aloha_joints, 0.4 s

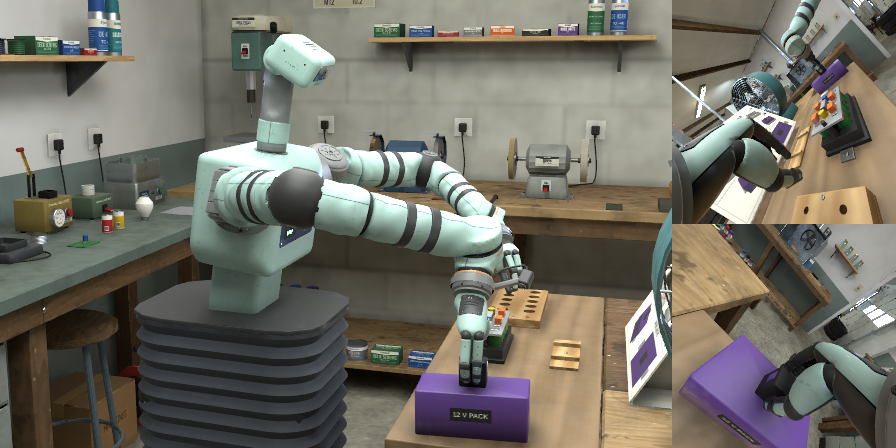R joints 90 73 -90 90 -150 116 -93, 537 -425 89, 0 0 -100, 2 -100 0, 22, tips 12 19 105, 18 53 105, 4 54 105. L joints 70 71 -74 109 105 -11 -19, 527 115 84, 25 -40 -88, -47 75 -47, 8, tips 13 -24 104, 13 -54 105, 6 -36 62. Torso joints 232. Base. Camera 727 -1658 542, -31 93 -18, 95 31 0
[1.216, 1.238, -1.299, 1.906, 1.834, -0.197, -0.324, 0.10, 0.013, -0.024, 0.104, 0.013, -0.054, 0.105, 0.006, -0.036, 0.062, 1.570, 1.279, -1.575, 1.574, -2.611, 2.029, -1.619, 0.28, 0.012, 0.019, 0.105, 0.018, 0.053, 0.105, 0.004, 0.054, 0.105, 0.232, 0.000, 0.000, 0.000]

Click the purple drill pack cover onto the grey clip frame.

[1.216, 1.239, -1.299, 1.907, 1.834, -0.197, -0.325, 0.10, 0.013, -0.024, 0.104, 0.012, -0.054, 0.105, 0.005, -0.036, 0.062, 1.650, 1.316, -1.590, 1.608, -2.604, 2.067, -1.697, 0.10, 0.016, 0.047, 0.095, 0.017, 0.034, 0.097, 0.004, 0.046, 0.102, 0.232, 0.000, 0.000, 0.000]
